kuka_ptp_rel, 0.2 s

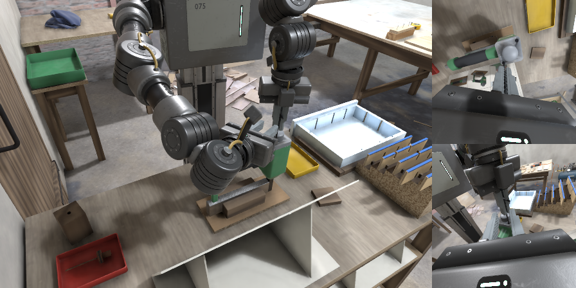R joints 88 10 -109 35 -8 102 -114, 610 -44 308, -61 78 -17, 79 62 0, 24. L joints 116 -3 -115 76 -71 32 -31, 562 15 274, 0 0 -100, 33 94 0, 3. Torso joints 756. Base. Camera 1093 -322 687, -75 25 -61, 31 95 1

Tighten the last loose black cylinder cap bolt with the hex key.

R: PTP_REL {A1 -0.08, A2 -0.18, A3 -0.03, A4 -0.37, A5 0.04, A6 0.18, A7 0.04}
L: PTP_REL {A1 0.07, A2 -0.10, A3 -0.38, A4 0.01, A5 0.36, A6 0.19, A7 25.83}
L: GRIP(0.0)
